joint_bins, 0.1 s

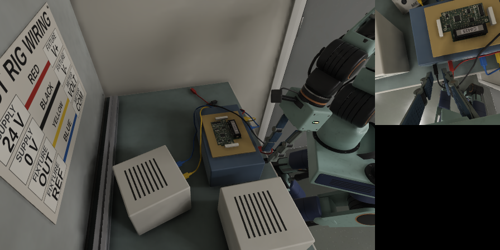R joints -55 -22 -5 137 -10 48 26, 257 216 931, 27 16 -95, 50 -87 0, 26. Torso joints 196. Base. Camera 344 666 1447, 24 -66 -71, -95 -30 -4

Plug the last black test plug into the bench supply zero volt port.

120 120 110 126 129 135 96 56 128 128 128 128
